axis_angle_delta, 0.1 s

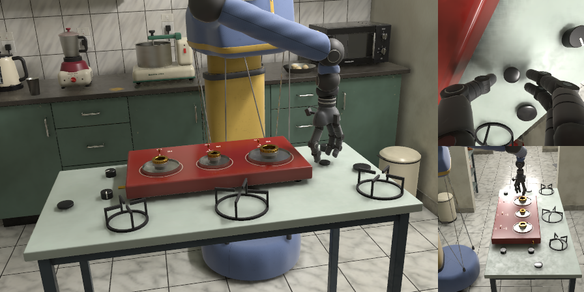R 732 -54 44, 0 0 -100, -30 95 0, 58, tips 0 -41 176, 15 39 178, -15 40 178. Base. Camera 1953 -950 632, -87 35 -34, 39 92 -5

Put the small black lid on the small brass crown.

position: 0.0 0.0 -0.3; gripper: 5.8; thumb: 0.0 0.0 0.0; index: 0.0 0.1 0.0; middle: 0.0 0.0 0.1
base: 0.0 0.0 0.0
